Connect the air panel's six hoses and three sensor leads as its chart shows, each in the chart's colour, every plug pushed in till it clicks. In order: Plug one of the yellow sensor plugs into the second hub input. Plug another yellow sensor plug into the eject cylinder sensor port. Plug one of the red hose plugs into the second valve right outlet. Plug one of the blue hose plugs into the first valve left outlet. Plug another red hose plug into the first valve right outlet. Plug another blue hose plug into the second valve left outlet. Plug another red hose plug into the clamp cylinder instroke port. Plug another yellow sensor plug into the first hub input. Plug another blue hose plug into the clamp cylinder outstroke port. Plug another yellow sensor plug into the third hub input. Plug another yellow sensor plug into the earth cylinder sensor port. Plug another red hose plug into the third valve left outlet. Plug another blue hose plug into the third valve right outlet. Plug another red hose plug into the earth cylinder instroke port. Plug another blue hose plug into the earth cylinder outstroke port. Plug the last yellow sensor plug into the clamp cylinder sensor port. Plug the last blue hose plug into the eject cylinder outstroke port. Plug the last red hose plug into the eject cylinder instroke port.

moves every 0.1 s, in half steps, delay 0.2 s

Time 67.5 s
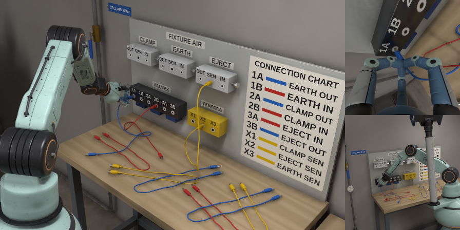C526 R446683654548558566463581456000t500493632i508504633m492503634e416587549

R502500502
R506498503
R511496507
R513496510
R514500512
R514500514t500505496
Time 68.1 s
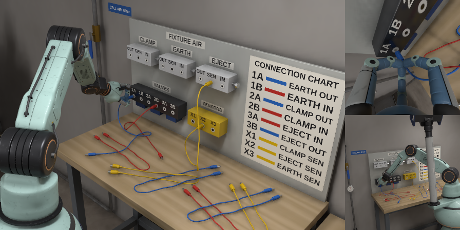C526 R447682655548558566463581456000t500494632i508504633m492503634e417588550

R516500516
R518500518
R518502518
R518500518
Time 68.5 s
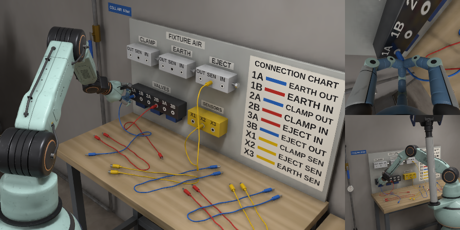C526 R448682657547558566463581455001t500494631i509506632m492504633e418589550

R518500518
R516502516i489492493
R514502514
R507502505
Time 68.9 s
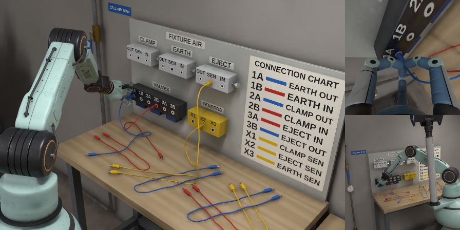C526 R449682657547558566462581455001t500495630i509507632m491505634e418590550

R500502498
R495502495
R493502493
R495500493t500504497i490494493m512495492
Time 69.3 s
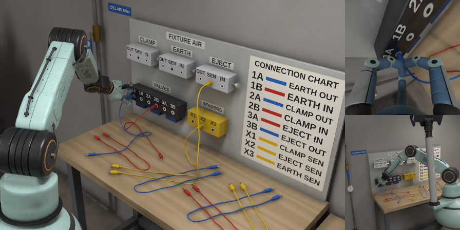C526 R449682657548558566463581456001t500494631i509506633m492503634e418589550

Rt500504497i491496493m511496492
Rt500505497i490496493m512496492
Ri489495492m513495491
Rt500506496m513495490
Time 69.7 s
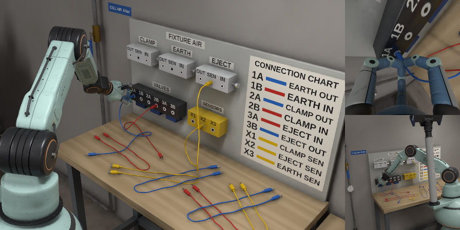C526 R448682656548558566463582456001t500493632i509504634m492502635e417588550

R496500499t500502498i493498494m508498493
Rt500495500i501502497m499503496
Rt500489501i506505498m493507498
Ri507506499m492507499
Rt500493501i507505501m492506501
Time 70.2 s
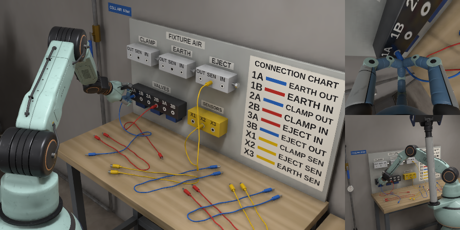C526 R448683656548558566463582456005t500489632i510505632m491504632e417588550

Rm496503501
Ri501501500m499501500
R498496496
R483482480
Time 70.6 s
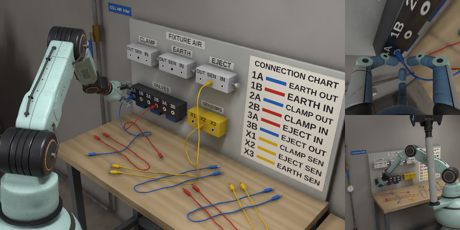C526 R448682656548558566463582456021t500482633i516509632m484510633e417588550

R467468462498496498500
R464468452487482492500
R467476450476466487500
R477486448470452486500
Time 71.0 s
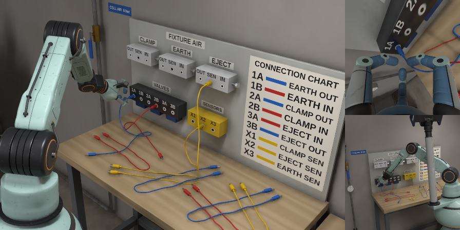C526 R441677648544560567470580448021t500482633i516509632m484510632e415580545

R485496449468446486500
R492508451469448496500
R494516450473454510500
R498524450479466525500
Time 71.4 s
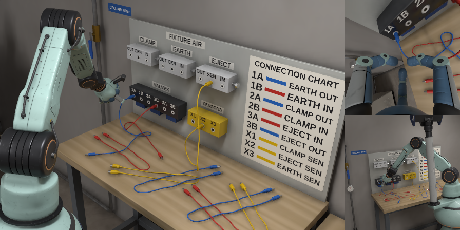C526 R437676638527570566497569428021t500482633i516510632m484509632e419570536

R502530451482472535500
R504536455486470534500
R505540459489464528500
R504544465496450517500
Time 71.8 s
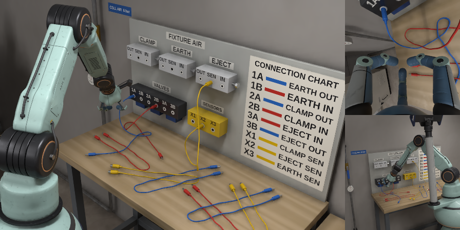C526 R436682628496581559502559419021t500482633i516510632m484509632e428569532

R502548469501438506500
R501550476508430499500
R497556480513428494500
R491566491514442496500
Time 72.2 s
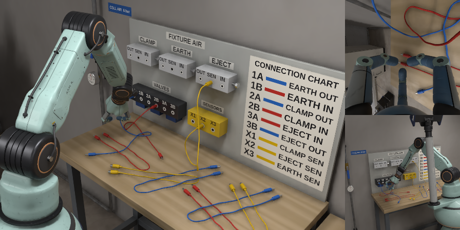C526 R436692621468580551533559427021t500482633i516510632m484509632e437576536

R486570500512458498500
R490548501506476499500
hold
hold
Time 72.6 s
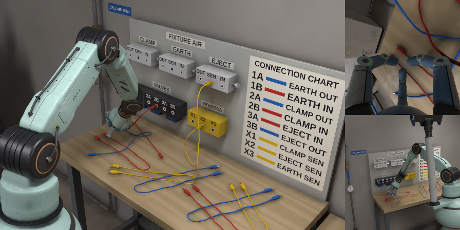C526 R433705620454577544556563447021t500482633i516510632m484509632e442588542

hold
hold
R488516514
R475530525500498500500
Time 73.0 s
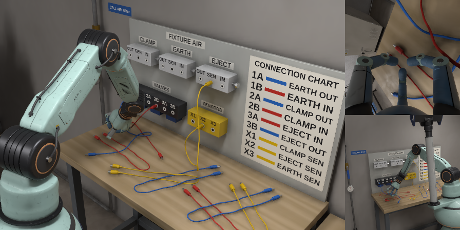C526 R433705620454577544556563447021t500482633i516510632m484509632e443588542

R473534526
R480530519502498500500
R487526512
R493522507
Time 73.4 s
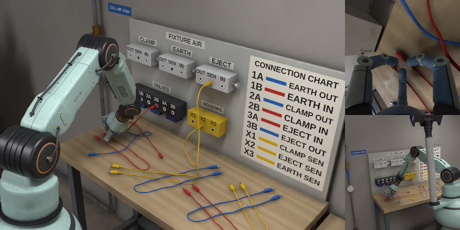C526 R428711625453577543557564448021t500482633i516510632m484509632e441595547

R496514502
Rt500506500i497498501m504499501
hold
Ri496499501
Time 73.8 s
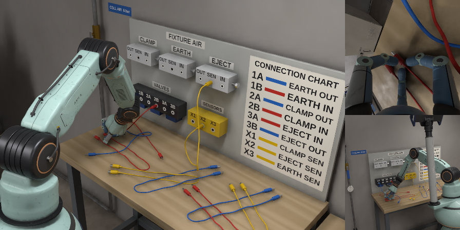C526 R428714625453577543557563448016t500484633i515507632m485507632e440597548

Rt500505499i495499500m505499500
Rt500500499i495499500m505499500
Ri495499500m505499500
Rt500499500i496499500m505499500
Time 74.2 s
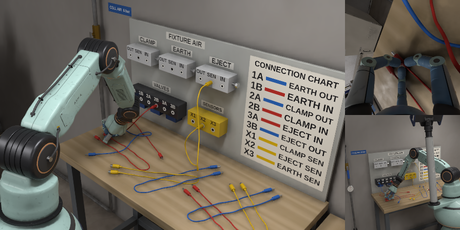C526 R428714626453577543557564448007t500488632i510505632m489504632e440597548

Ri496499500m500502500
Rt500502499i497500498m503500498
Rt500505497i494498495m507499495
Rt500507496i491497493m510497493
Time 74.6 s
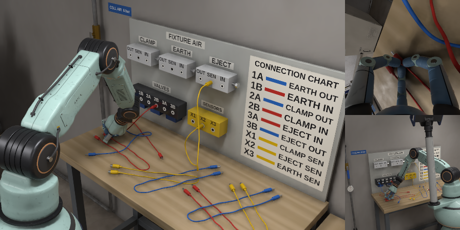C526 R428714626453577543557564448006t500487632i509504633m490504633e440597548

Rt500506497
R500502500
Rt500503499
R500500502t500502500i490496492
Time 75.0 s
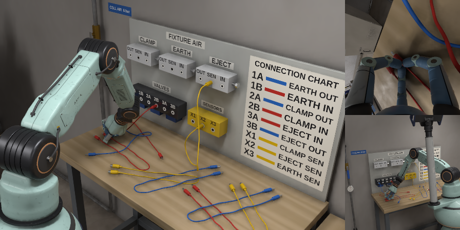C526 R428714626453577543557564448003t500491629i509503632m491503632e440597548

R500492502t500503500i491497494m509497494
R500482502
R498466500
R498456498i490496493m510496493
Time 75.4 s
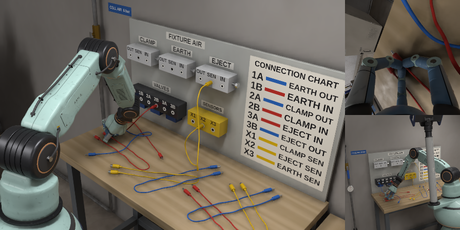C526 R428711626453577543557564448001t500492630i509504632m491503632e440596547

R500468498t500503499
R500488500
hold
R500500500
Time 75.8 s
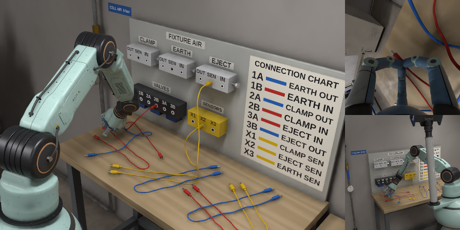C526 R428706626453577543557564448001t500493630i509504633m491503632e439591545

R500498500498502500500
R504472501496520501500
R506442501494542501500
R508438501492560497500
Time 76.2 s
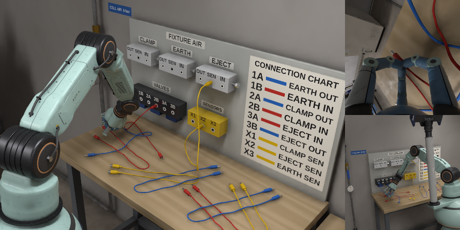C526 R428702626458578547551563441001t500493630i508504633m491503632e439589544

R510450503491568493500
R513464504496560484500
R515470504499548474500
R515476504497536464500
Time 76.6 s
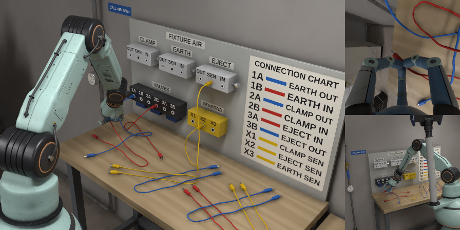C526 R431693627483581556526558423001t500493630i508504633m491503632e430575538

R513478506499528458500
R515482510503530461500
R518482514506540467500
R520484516511556478500
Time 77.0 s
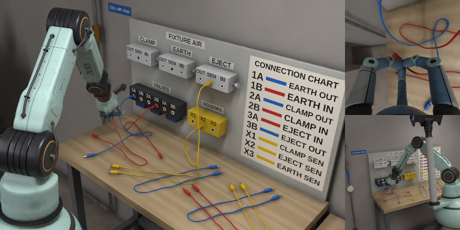C526 R436688628518581556521552417001t500493630i508504633m491503632e421571537

R522486517517568488500
R525488525520572495500
R530490530522568499500
R535492536520554501500
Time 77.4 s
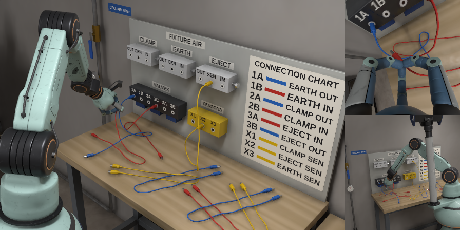C526 R442684632550572548488560421001t500493630i508504633m491503632e414576542

R539496539514536500500
R540498543508520499500
R538500544
R526500529
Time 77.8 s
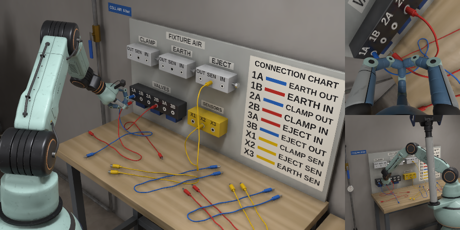C526 R451683641563568538465568435001t500493630i508504633m491504632e414585548

hold
R502498502
hold
hold
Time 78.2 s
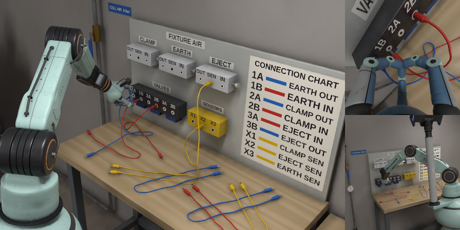C526 R453683644563568538466568435001t500493630i508504633m491504632e415588550

R502496502500504500500
R507494505498506502500
R505496505
hold
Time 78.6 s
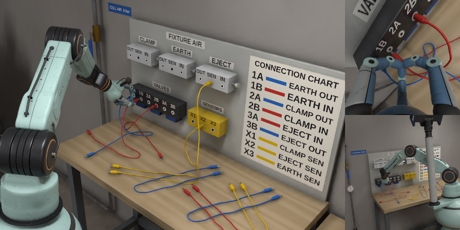C526 R454682644563568537464568436001t500493630i508504633m491504632e415589550

hold
R500500500
R502502502
R505506505
R505508507
R505504505
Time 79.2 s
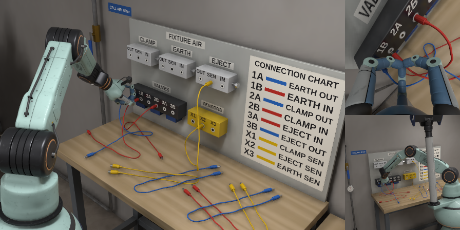C526 R455682645563569536464567436001t500493630i508504633m491504632e415590551

R504498503
R502496504
hold
hold
